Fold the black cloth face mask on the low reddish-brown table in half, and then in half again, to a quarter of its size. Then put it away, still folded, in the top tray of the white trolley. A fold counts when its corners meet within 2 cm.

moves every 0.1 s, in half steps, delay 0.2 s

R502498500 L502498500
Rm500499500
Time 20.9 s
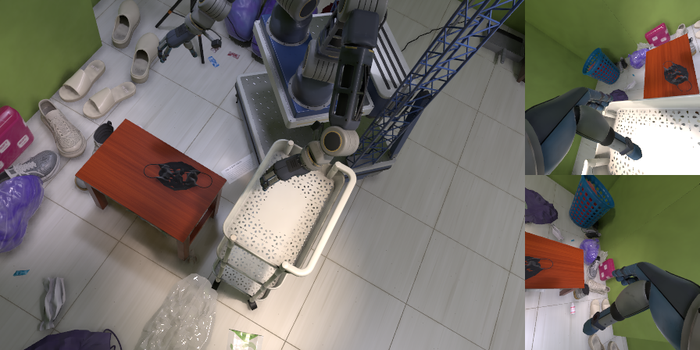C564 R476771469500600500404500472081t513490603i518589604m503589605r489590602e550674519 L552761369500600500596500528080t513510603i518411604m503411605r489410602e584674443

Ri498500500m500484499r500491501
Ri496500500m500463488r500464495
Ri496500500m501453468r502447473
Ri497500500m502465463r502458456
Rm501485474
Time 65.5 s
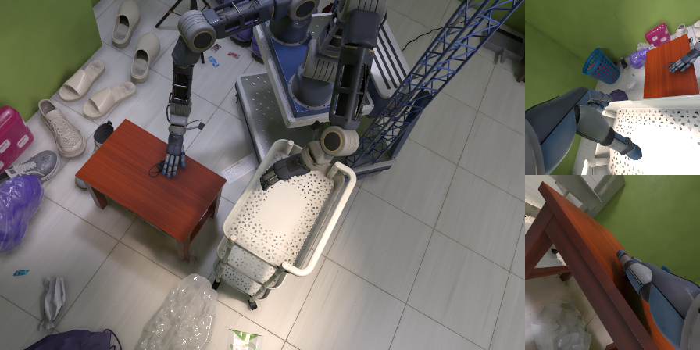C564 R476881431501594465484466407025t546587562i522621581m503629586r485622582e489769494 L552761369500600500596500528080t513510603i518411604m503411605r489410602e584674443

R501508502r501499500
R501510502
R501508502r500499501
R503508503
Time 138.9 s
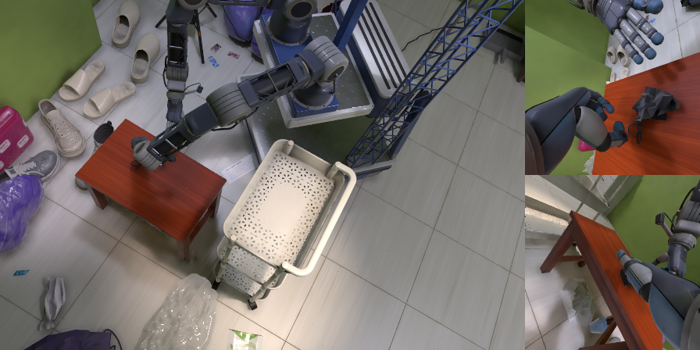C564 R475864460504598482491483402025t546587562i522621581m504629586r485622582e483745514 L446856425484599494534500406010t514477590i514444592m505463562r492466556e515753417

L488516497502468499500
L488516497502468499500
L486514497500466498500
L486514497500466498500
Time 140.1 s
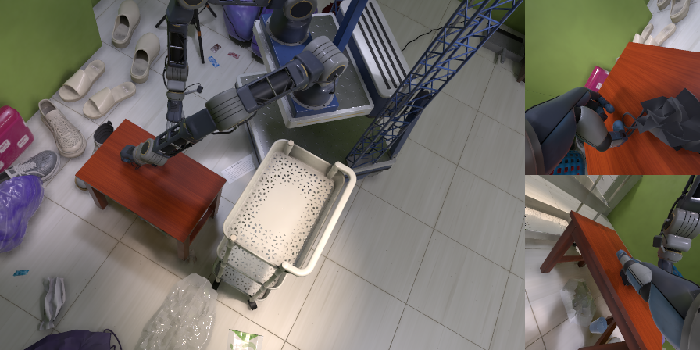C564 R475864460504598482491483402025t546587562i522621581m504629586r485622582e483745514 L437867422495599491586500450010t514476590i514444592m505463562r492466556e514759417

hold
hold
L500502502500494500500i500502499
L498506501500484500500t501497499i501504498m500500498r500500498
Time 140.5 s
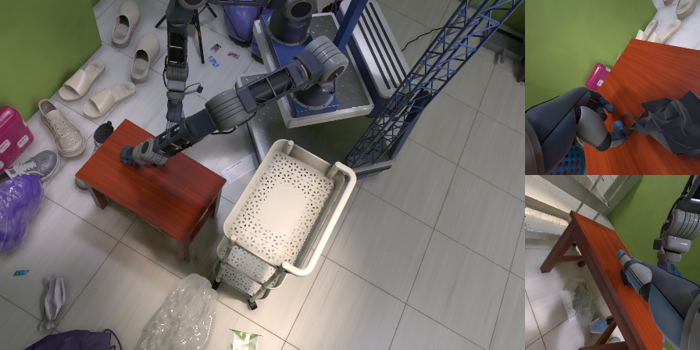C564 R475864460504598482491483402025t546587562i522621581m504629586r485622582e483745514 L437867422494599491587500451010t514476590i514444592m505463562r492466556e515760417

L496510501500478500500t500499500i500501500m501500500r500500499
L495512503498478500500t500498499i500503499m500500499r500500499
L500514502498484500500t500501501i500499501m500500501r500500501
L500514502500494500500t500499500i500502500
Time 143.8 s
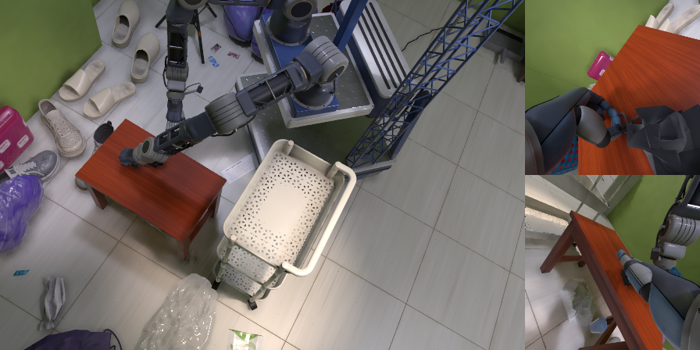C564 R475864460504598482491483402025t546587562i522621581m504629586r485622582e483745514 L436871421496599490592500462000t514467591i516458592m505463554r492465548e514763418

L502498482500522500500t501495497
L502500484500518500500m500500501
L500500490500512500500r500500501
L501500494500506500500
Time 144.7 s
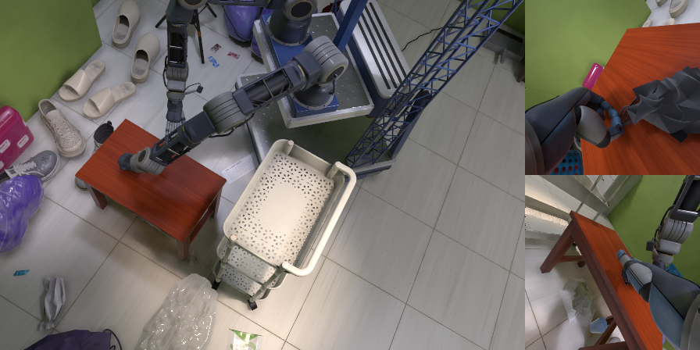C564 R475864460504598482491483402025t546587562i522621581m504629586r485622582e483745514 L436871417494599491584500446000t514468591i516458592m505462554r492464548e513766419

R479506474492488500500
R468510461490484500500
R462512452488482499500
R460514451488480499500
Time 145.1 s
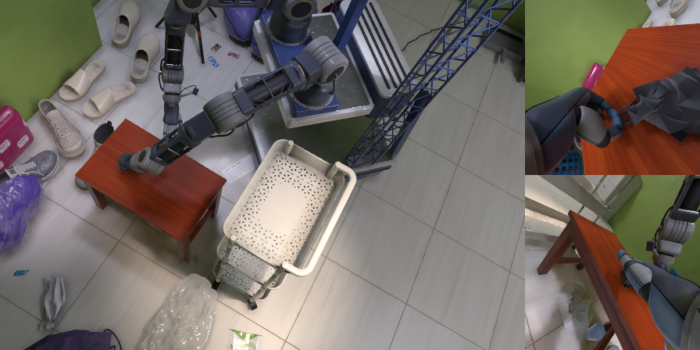C564 R471866454505597478499478403025t546587562i522621581m504629586r485622582e482751513 L436871417494599491584500446000t514468591i516458592m505462554r492464548e513766419

R460514453488480499500
R460514451486480499500
R461516456487482501500
R475522467491486502500
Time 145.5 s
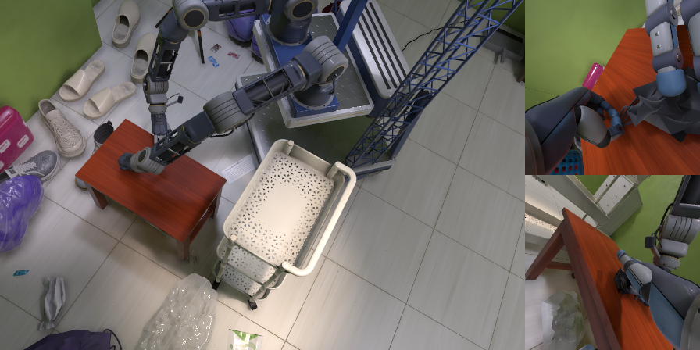C564 R462870443511595469513468406025t546587562i522621581m504629586r485622582e484764505 L436871417494599491584500446000t514468591i516458592m505462554r492464548e513766419

R486524482494492501500
R497524495
R507522504
R513516507
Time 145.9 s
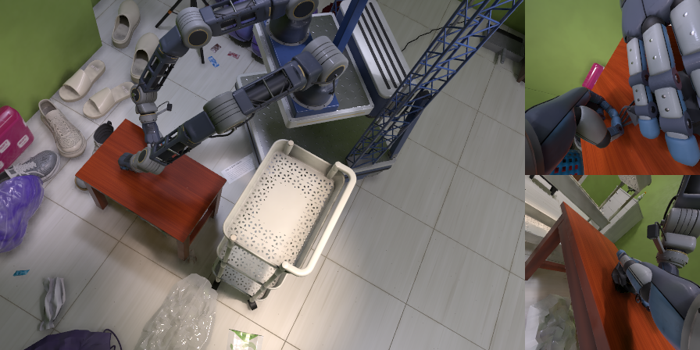C564 R458875438513593466520464409025t546587562i522621581m504629586r485622582e487777502 L436871417494599491584500446000t514468591i516458592m505462554r492464548e513766419

R514512510
R514510510
R515510508
R513510507
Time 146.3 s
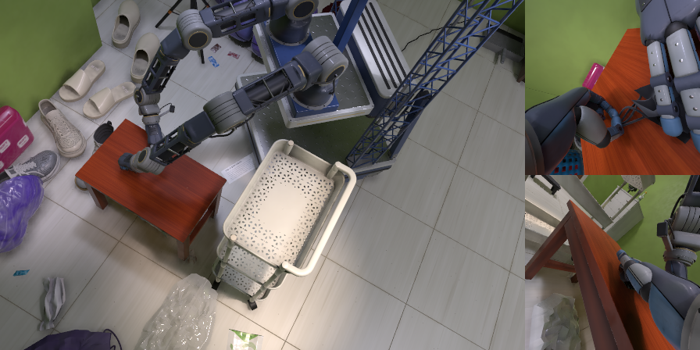C564 R461879440513593466520464409025t546587562i522621581m504629586r485622582e486778503 L436871417494599491584500446000t514468591i516458592m505462554r492464548e513766419

R511512507
R507510504
R505506503
hold
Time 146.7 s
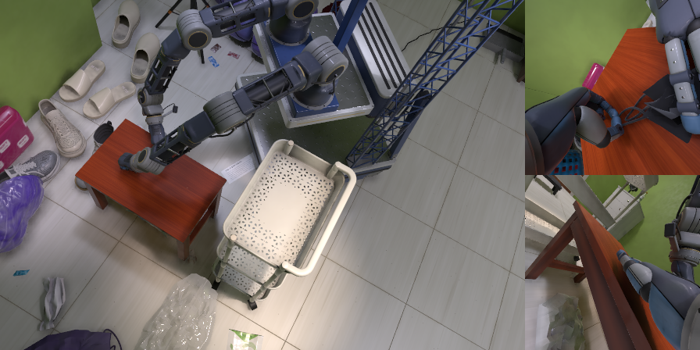C564 R463881441513593466520464409025t546587562i522621581m504629586r485622582e487779503 L436871417494599491584500446000t514468591i516458592m505462554r492464548e513766419

R502500500
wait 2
R502500500
R502504500
R500508502r500499501
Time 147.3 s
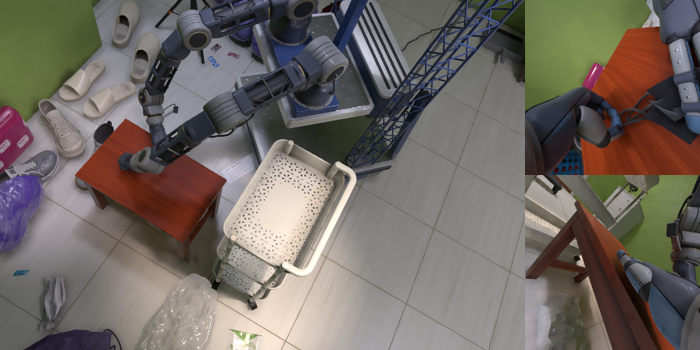C564 R464882441513593466520464409025t546587562i522621581m504629586r485622581e487780504 L436871417494599491584500446000t514468591i516458592m505462554r492464548e513766419

R501512502
R501510502
R501508502r500496504
R501508502
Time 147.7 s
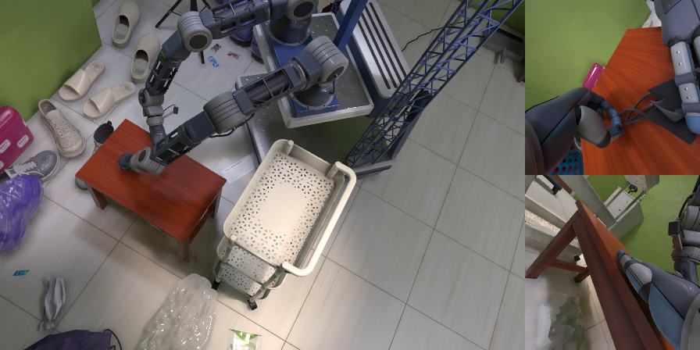C564 R463883441513593464520463409027t546587562i522622580m504631583r485624579e487782504 L436871417494599491584500446000t514468591i516458592m505462554r492464548e513766419

R503508503i500498502m499497503r499495506
R503510503m499497504
Ri500497503m499496505r499494507
R503510505r500493508
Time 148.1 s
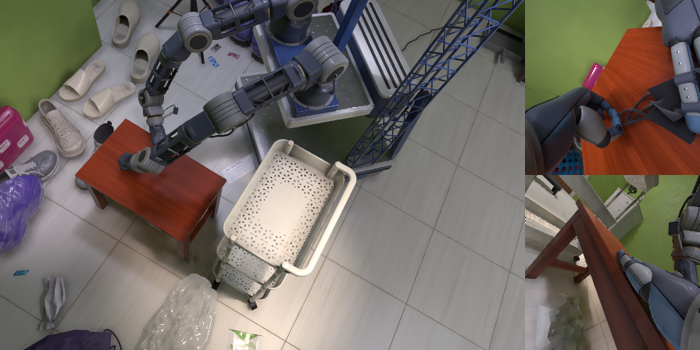C564 R463883441513592464520462410027t546587562i522622579m504631583r485624578e487783504 L436871417494599491584500446000t514468591i516458592m505462554r492464548e513766419

R503512505i500496504m499495506r500492509
Rm499495506
Rm499494506r500492510
Rr500491510
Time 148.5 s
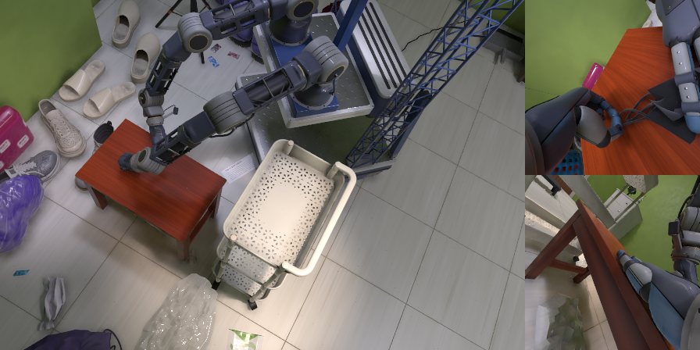C564 R463884441512592463520461410027t546587562i522622580m504631583r485624578e487783504 L436871417494599491584500446000t514468591i516458592m505462554r492464548e513766419

Rm499494506r500490511
hold
R503512505i500496504m499494506r500490511
Rr500489511
R503512505m499494507
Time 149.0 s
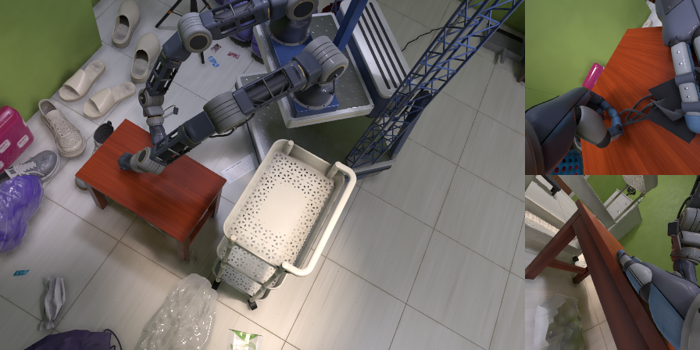C564 R463883441512592462520461410026t546587562i523621580m504630584r485624580e487783504 L436871417494599491584500446000t514468591i516458592m505462554r492464548e513766419

Rm499494507
Rr500489511
hold
Rr499489511 Lt501496497i501503497m500500501r500501501
Rr499488511 Lt500501499i499496499m500501504r500501503
Ri500498504 Lt500507499i499489499m500500504r500502506
Rm499494507 Lt500510501i498487500m500501506
Rr500488512 Lr500501504
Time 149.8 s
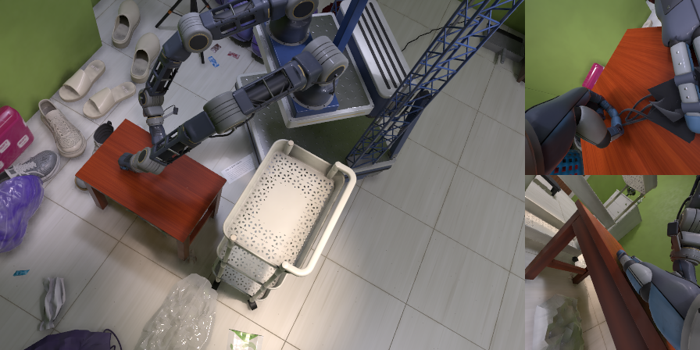C564 R463883441512592462520460410025t546587562i523620581m504629585r485622581e487783504 L436871417494599491584500446000t514468590i516456591m505463557r492465550e513766419

Ri499496505 Lt500504500m500501503r500500502
Ri499497503 Lm500500502
Ri499495505m499495506
Ri499498502
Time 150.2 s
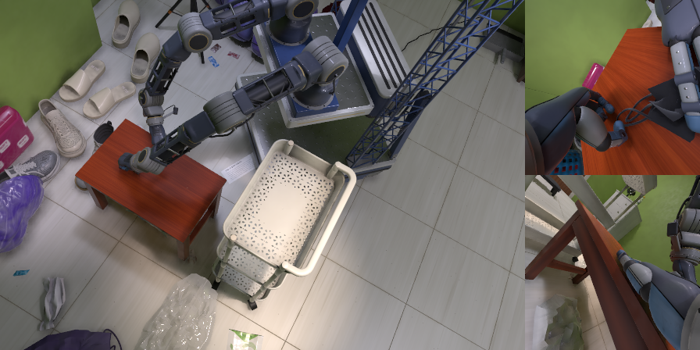C564 R463883441512592462520460411025t546587562i523620582m504629586r485622581e487783505 L436871417494599491584500446010t514477591i514444591m505464562r492466555e513766419

hold
Ri500499501m498494506
Rr499488511
L502494500
Rm499495505r500487512 L502488500500502500500
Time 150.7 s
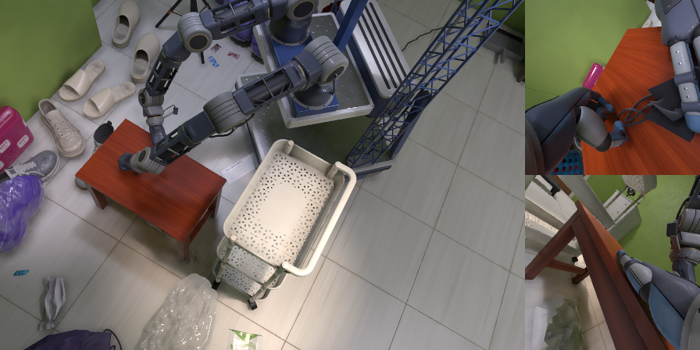C564 R463883441512592462520460411025t546587562i523620582m504629586r485622581e487783505 L436871417494599491584500446010t514477591i514444591m505464562r492466555e513766419

R503510505i499498501m499494505 L501480502
R503506505511500498500m499494506 L505474503500504500500
R503498505i499499501 L509470504500510502500
R505490505511500498500i499498502m499494506 L513470507500518502500
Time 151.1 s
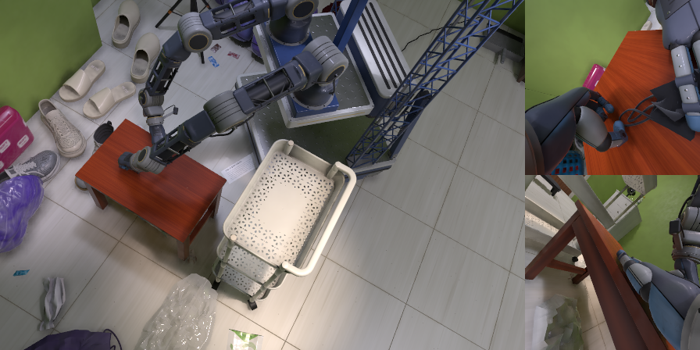C564 R463883441512592462520460410024t546587562i522619582m503628586r485621582e487782504 L436868417494599491584500445010t514477591i514444591m505464562r492466555e514762418

R503484505511500498500i500501500m500496504 L518472511498524501500
R501480502i501502499 L522472511497530503500
R502478500506500499500m501502498r500494505 L523474514497534503500
R504476501506500499500m501505495r500497502 L523474514497534503500
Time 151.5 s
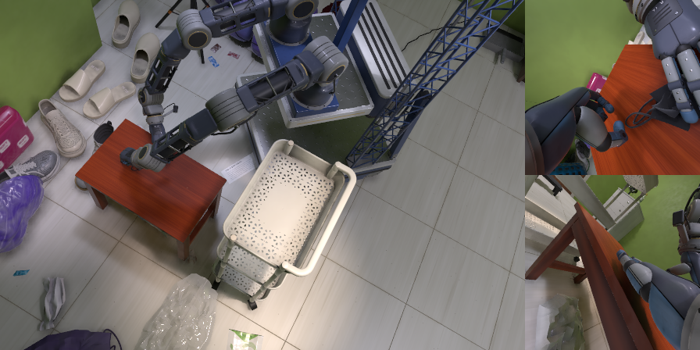C564 R463880442513593466520464409022t546587562i522619583m502623591r485615589e486777503 L439863419492599491575500433010t514477591i514444591m505464562r492466555e516756415

R508474508506504499500m501505495r500505496 L523474514497534503500
R519470517508510500500r500509492 L526474512497534503500
R529468525512514501500r500509491 L522478511497530503500
R538468532514518501500r500506493 L517482508500522502500
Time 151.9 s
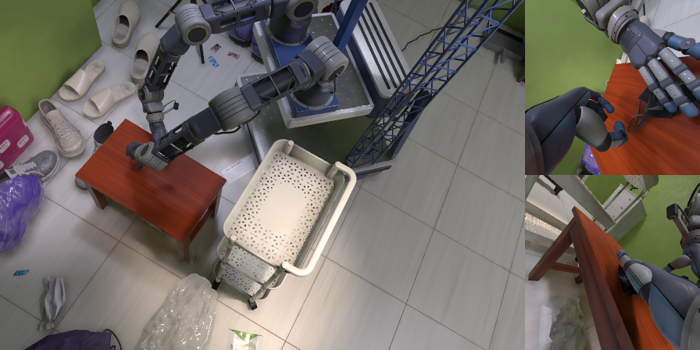C564 R465875443512595470518468407025t546587562i523621582m504628587r485613590e485767503 L444857422486599492555500416010t514477591i514444591m505464562r492466555e517751414

R542470539514520501500 L511488507500514500500
R544470539514522501500 L505494503
R544470537514522501500r500501500
R544470537514520501500
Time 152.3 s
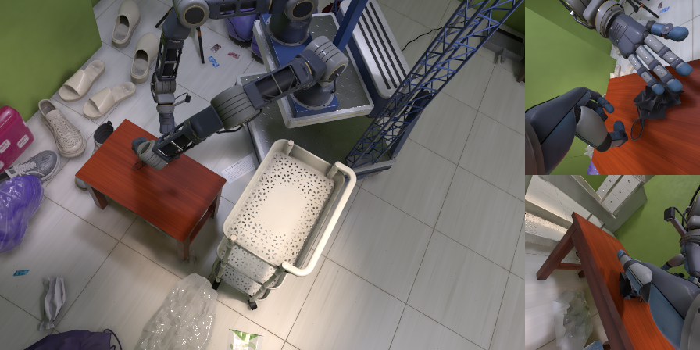C564 R473868451508597478505478403025t546587562i523621582m504628586r485621582e483751509 L447854424484598493542500409010t514477591i514444591m505464562r492466555e518749413

R539474534512518501500
R528480527510514500500
R519488517506508499500
R509494506
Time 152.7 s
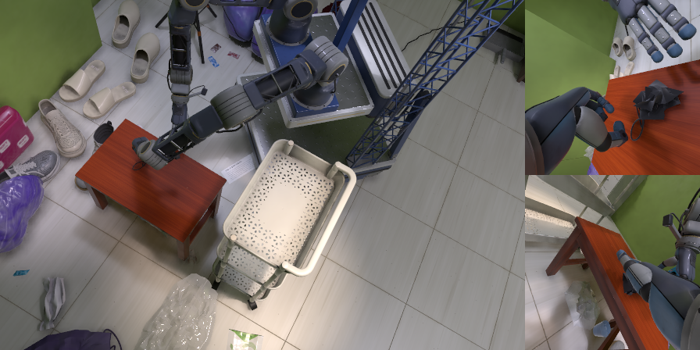C564 R482863459504599487490488401025t546587562i523621582m504628586r485622582e484741511 L447854424484599493542500409010t514477591i514444591m505464562r492466555e518749413

hold
hold
R501500494500508502500
R503502488498516501500
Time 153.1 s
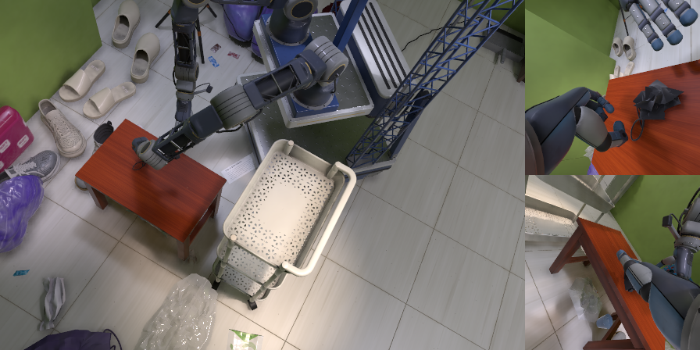C564 R483862460504599489488490401025t546587562i523621582m504628586r485622582e485739510 L447854424484599493542500409010t514477591i514444591m505464562r492466555e518749413

R501504486497522503500
R502508484497526503500
R502508482495530503500
R502506482495530505500
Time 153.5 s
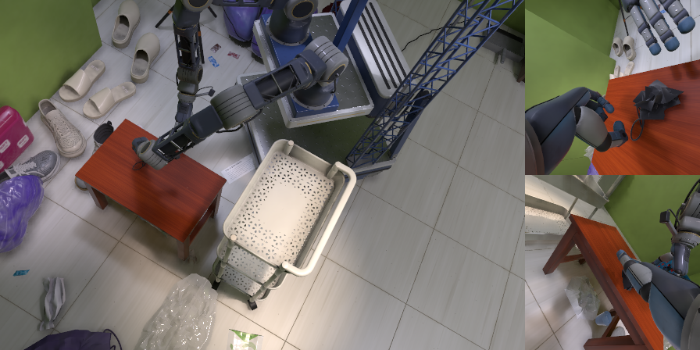C564 R483863457501599487475488404025t546587562i523621582m504628586r485622582e486741504 L447854424484599493542500409010t514477591i514444591m505464562r492466555e518749413

R502506482497528505500
R502508482497528503500
R502508482495530503500
R502506482495530505500
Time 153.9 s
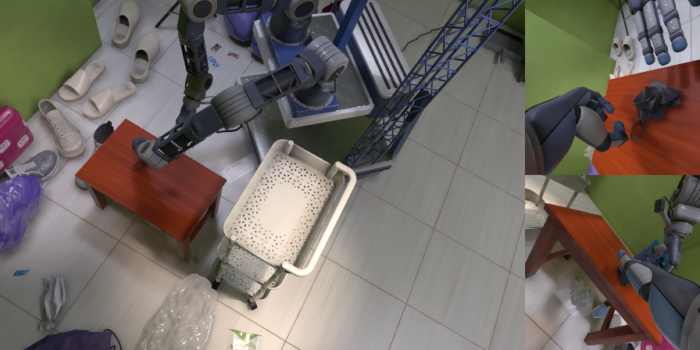C564 R483865453495599485455484412025t546587562i523621582m504628586r485622582e489743497 L447854424484598493542500409010t514477591i514444591m505464562r492466555e518749413

R502506482497528505500
R503506480497528503500
R503506480495528503500
R502508482495528505500
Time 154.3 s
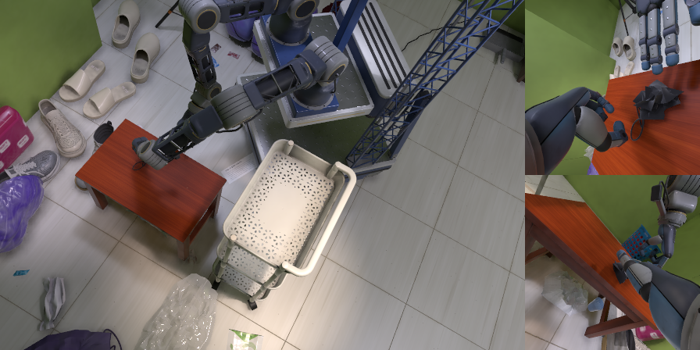C564 R484867449489598483437480425025t546587562i523621582m504628586r485622582e492747490 L447854424484598493542500409010t514477591i514444591m505464562r492466555e518749413

R501512486497524503500
R501516488497516503500
R498520493500508502500
R497522497500502500500
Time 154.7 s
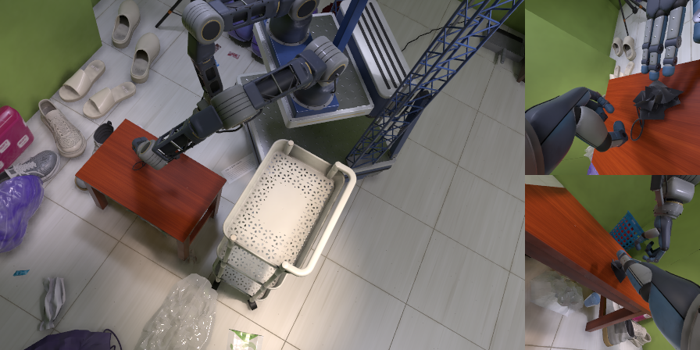C564 R483869445484597483424477439025t546587562i523621582m504628586r485622582e494752485 L447854424484598493542500409010t514477591i514444591m505464562r492466555e518749413

R493520496
R489518495
R487516493
R489514493
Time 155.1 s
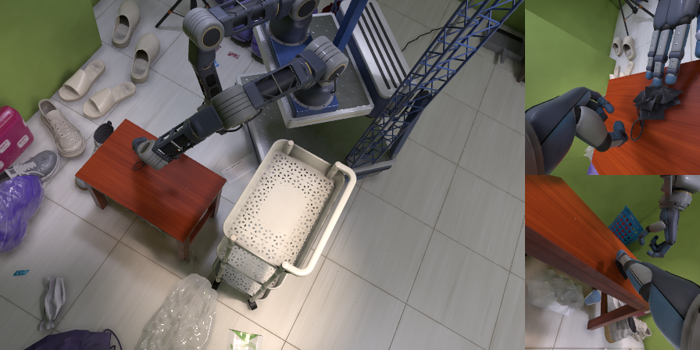C564 R482874444483597483423476441025t546587562i523621582m504628586r485622582e494757484 L447854424484598493542500409010t514477591i514444591m505464562r492466555e518749413

R493514496
R494514499
R496512499
R498508500
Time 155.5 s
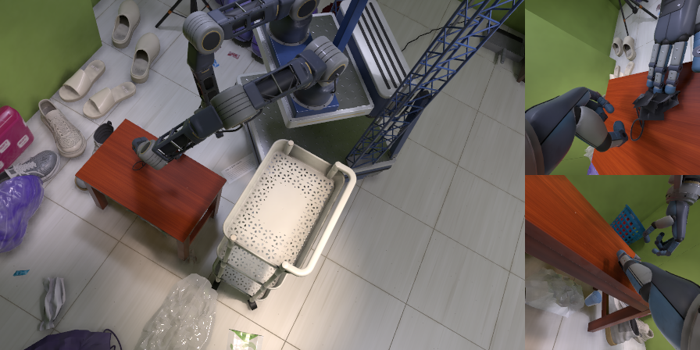C564 R480878443483597483423476441025t546587562i523621582m504629586r485622582e494761484 L447854424484598493542500409010t514477591i514444591m505464562r492466555e518749413

hold
hold
hold
Rm499498502
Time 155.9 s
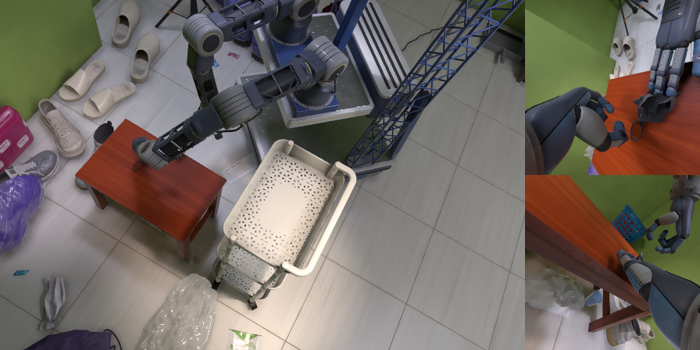C564 R479879443482597483423476441026t546587562i523621582m504630584r485622582e494762484 L447854424484598493542500409010t514477591i514444591m505464562r492466555e518749413

R502502500
R502506500m499498503
R502510500
R504510501i500500499m499496505
Rr501499501
R501506502m500494507r501498502
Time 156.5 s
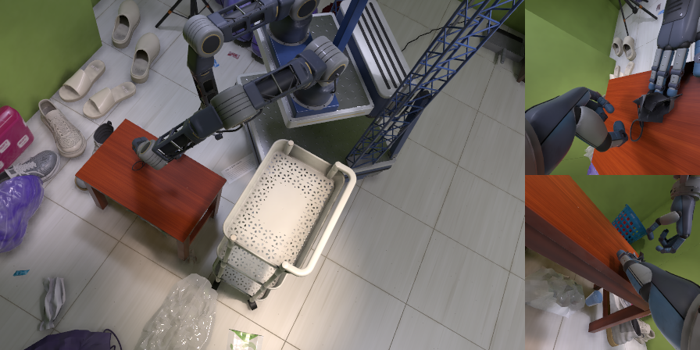C564 R480880443482597482423475441027t546587562i523621581m503632581r485624580e495763484 L447854424484598493542500409010t514477591i514444591m505464562r492466555e518749413

R501508502m500493508r501497503
R503508503m500492509
R503508503m500491510r501496504
Ri500500498m500491510r501496504
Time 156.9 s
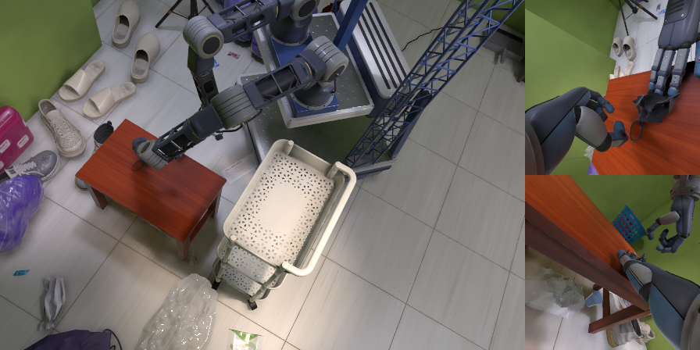C564 R480881443481596482424474441027t546587562i523620582m503632581r485624579e495764484 L447854424484598493542500409010t514477591i514444591m505464562r492466555e518749413

R505510503i500500498m500490511r501496505
R505510503i500500498m500489511r501496505
Ri500500497m500488512
Rm500488513r501495506
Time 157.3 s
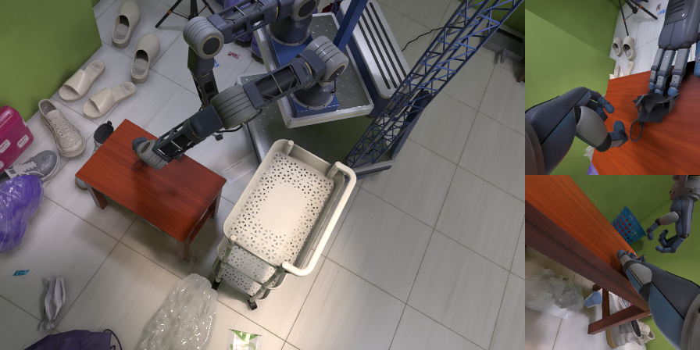C564 R479881443480596481424473441027t546587562i523620582m503632582r485623580e495764484 L447854424484598493542500409010t514477591i514444591m505464562r492466555e518749413

Ri499499498m500488513
Ri500501499m500487514
Ri500502500m500486514r501494506
Rm500485514
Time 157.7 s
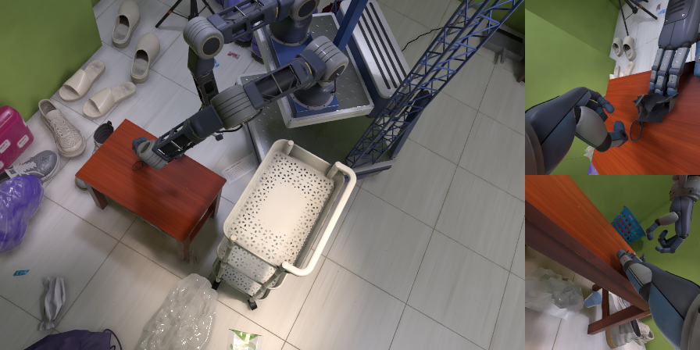C564 R479881443480596481424473441026t546587562i522620579m504632582r485623580e495764484 L447854424484599493542500409010t514477591i514444591m505464562r492466555e518749413

Ri500499502m500485515r500494506
R505510503m500485515r500494506
Rm500484515
R505508503
R505502503m500484515r500495506
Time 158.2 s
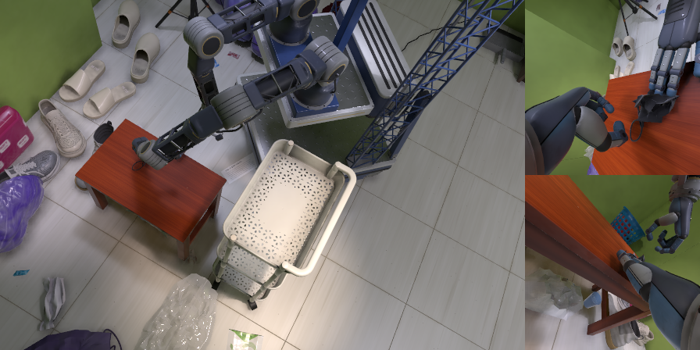C564 R479880443479596481424472441026t546587562i522621581m503631584r485622581e495764484 L447854424484598493542500409010t514477591i514444591m505464562r492466555e518749413

R507494506m501484515
R505486505
R505478503
R504474501m500489509r500503497
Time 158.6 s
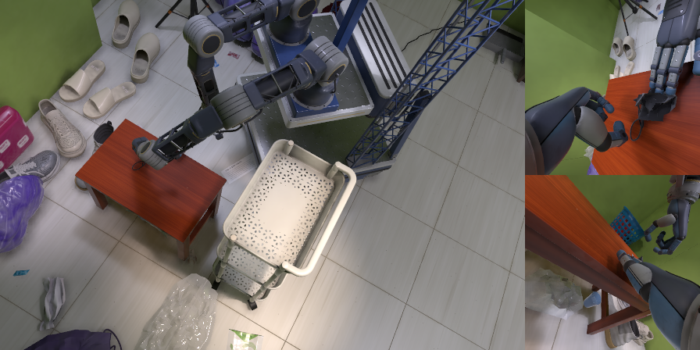C564 R480878443481596482424474441023t546587562i522621581m504625590r485617587e494761484 L447854424484599493542500409010t514477591i514444591m505464562r492466555e518749413

R500474500501500496500r500504495
R493476496m499500500r500504495
R485482492m499509492
R480492489m500512489r500501499
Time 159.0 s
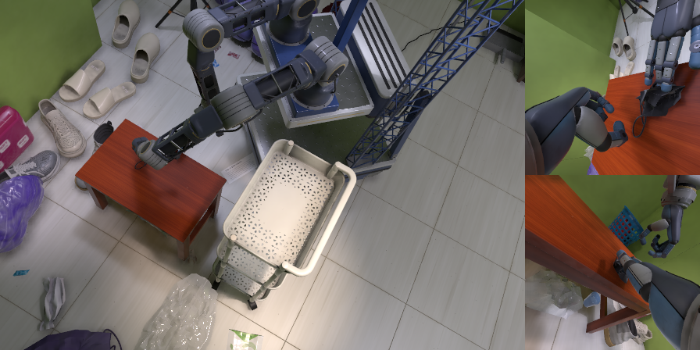C564 R479873443483597482423476441018t546587562i522621581m504615598r485620583e494756484 L447854424484599493542500409010t514477591i514444591m505464562r492466555e518749413

R479502487m500510490
R482510488m500506494
R488514491
R490516491
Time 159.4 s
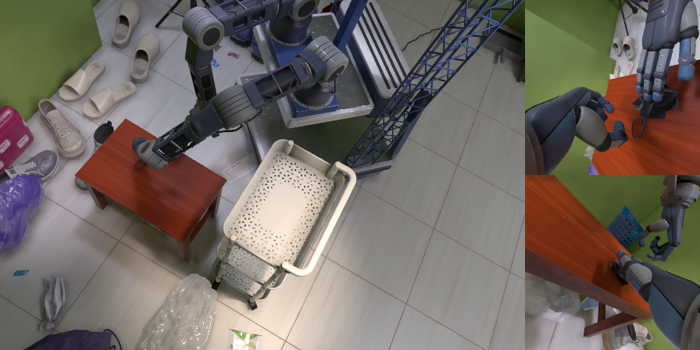C564 R475873440483597483423476441025t546587562i522621581m504628587r485622582e494756484 L447854424484598493542500409010t514477591i514444591m505464562r492466555e518749413

R492518492
R493518494
R495516497
R497516497
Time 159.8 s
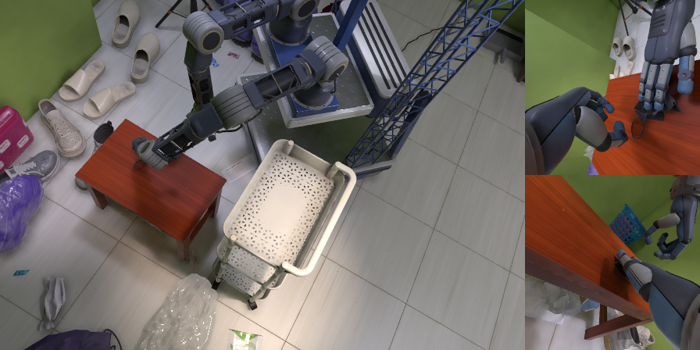C564 R473878439483597483423476441025t546587562i522621581m504629585r485622582e494760484 L447854424484598493542500409010t514477591i514444591m505464562r492466555e518749413

R499516498
R500514498m500497504
R502512500m500495506
Rm500494508
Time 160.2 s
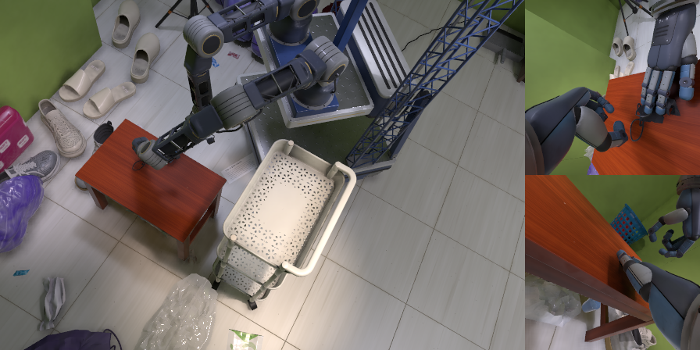C564 R472880438482597482423474441028t546587562i522622580m504633580r485623580e495763483 L447854424484598493542500409010t514477591i514444591m505464562r492466555e518749413

R501508502i500498503m500492509
Rm500491510r500498503
Ri500497504
Rm500490511r500497503
